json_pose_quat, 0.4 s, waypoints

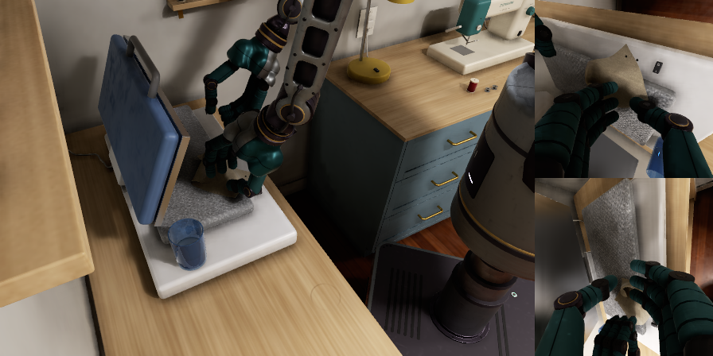R 877 -24 969, 51 36 -78, -64 -45 -62, 25, tips 0 -28 232, 37 25 234, 0 25 234, -37 25 234. L 777 172 912, 53 -12 -84, -69 51 -51, 22, tips 0 27 232, 37 -25 234, 0 -24 234, -37 -24 234. Camera 441 861 1625, 23 -69 -69, -95 -31 -1
{"right": {"position": [0.877, -0.024, 0.969], "rotation": [0.292, -0.839, 0.434, -0.151], "gripper": 0.025, "thumb": [0.000, -0.028, 0.232], "index": [0.037, 0.025, 0.234], "middle": [0.000, 0.025, 0.234], "ring": [-0.037, 0.025, 0.234]}, "left": {"position": [0.777, 0.172, 0.912], "rotation": [0.215, -0.456, 0.843, -0.188], "gripper": 0.022, "thumb": [0.000, 0.027, 0.232], "index": [0.037, -0.025, 0.234], "middle": [0.000, -0.024, 0.234], "ring": [-0.037, -0.024, 0.234]}}

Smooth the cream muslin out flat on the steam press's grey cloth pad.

{"right": {"position": [0.876, -0.023, 0.969], "rotation": [0.291, -0.839, 0.434, -0.151], "index": [0.037, 0.025, 0.235]}, "left": {"position": [0.776, 0.173, 0.907], "rotation": [0.217, -0.456, 0.843, -0.184], "gripper": 0.019, "thumb": [0.000, 0.024, 0.231], "index": [0.037, -0.023, 0.234], "middle": [0.000, -0.023, 0.234], "ring": [-0.037, -0.023, 0.234]}}
